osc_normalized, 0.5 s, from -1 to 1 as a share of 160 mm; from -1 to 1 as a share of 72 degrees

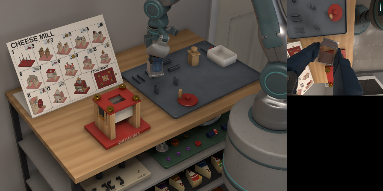R 434 202 214, 0 -1 -100, -94 34 0, 41. Base. Camera -759 1073 1165, 67 -46 -59, -56 -83 1

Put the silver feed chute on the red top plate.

[-0.092, 0.601, 0.029, 0.001, 0.000, 0.214, 0.31, 0.000, 0.000, 0.000]
